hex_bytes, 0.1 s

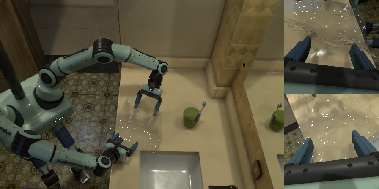R -67 1128 656, 40 45 79, 89 0 -45, 93. L 26 1092 814, -31 71 -63, -90 0 44, 93. Camera 1961, 1 77 64, 100 -1 0

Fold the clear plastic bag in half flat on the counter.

7E182885F8608037CB03A7FF8007FF80080080001B
